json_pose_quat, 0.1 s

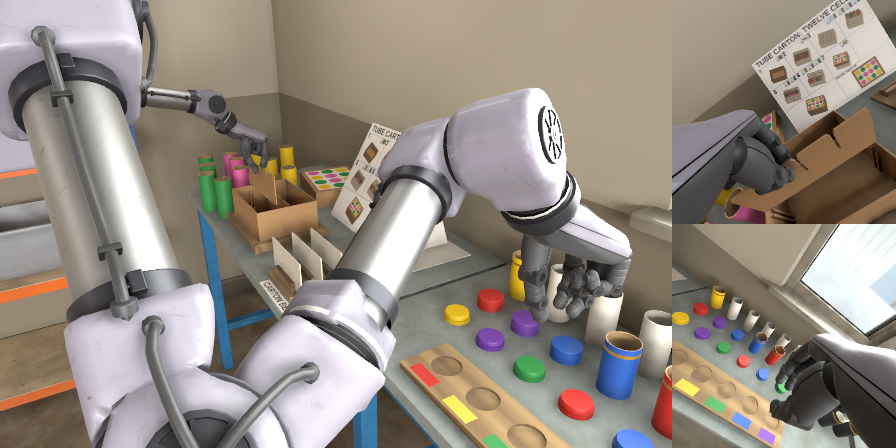R 438 -381 1074, 1 1 -100, 100 -1 1, 21, tips 15 29 124, 22 65 125, 5 65 125, -11 40 66, -27 37 60. L 445 621 961, 6 -5 -100, -100 0 -6, 0, tips 15 -40 124, 21 -53 126, 5 -53 125, -12 -43 56, -28 -40 51. Base. Camera 36 -685 1374, 40 82 -40, 89 -46 -4
{"right": {"position": [0.438, -0.381, 1.074], "rotation": [0.000, -0.709, -0.705, -0.004], "gripper": 0.021, "thumb": [0.015, 0.029, 0.124], "index": [0.022, 0.065, 0.125], "middle": [0.005, 0.065, 0.125], "ring": [-0.011, 0.040, 0.066], "little": [-0.027, 0.037, 0.060]}, "left": {"position": [0.445, 0.621, 0.961], "rotation": [0.005, -0.706, 0.707, -0.038], "gripper": 0.000, "thumb": [0.015, -0.040, 0.124], "index": [0.021, -0.053, 0.126], "middle": [0.005, -0.053, 0.125], "ring": [-0.012, -0.043, 0.056], "little": [-0.028, -0.040, 0.051]}, "base": [0.000, 0.000, 0.000]}

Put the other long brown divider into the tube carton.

{"right": {"little": [-0.027, 0.038, 0.059]}, "left": {"position": [0.446, 0.622, 0.954], "rotation": [0.003, -0.708, 0.705, -0.042], "thumb": [0.016, -0.053, 0.119], "index": [0.020, -0.045, 0.123], "middle": [0.005, -0.049, 0.123]}}
